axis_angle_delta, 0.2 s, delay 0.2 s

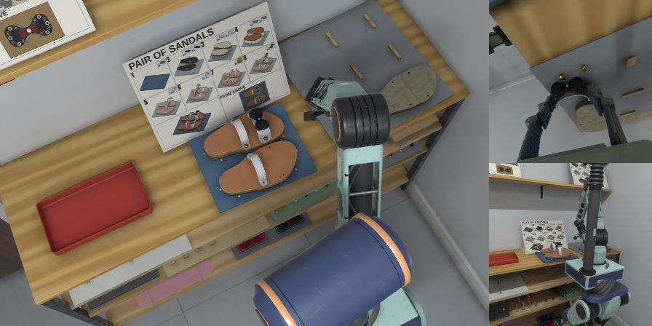R 407 -262 45, -3 -47 -88, 100 -8 0, 74. Base. Camera -124 277 1428, 38 -13 -92, -44 -90 -5

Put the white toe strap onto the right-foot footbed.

position: -0.1 0.2 0.9; gripper: 6.7
base: 0.0 0.0 0.0
